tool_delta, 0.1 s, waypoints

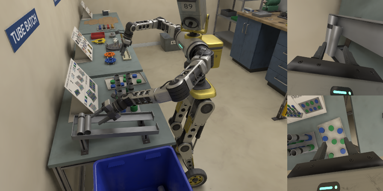R -196 598 1514, -41 91 -9, -20 0 98, 56. L -280 702 836, -86 47 -18, 46 88 10, 53. Base. Camera 1665, -2 55 83, 100 4 0

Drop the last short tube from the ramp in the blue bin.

R500500501 L502497538500500500500 B500500500
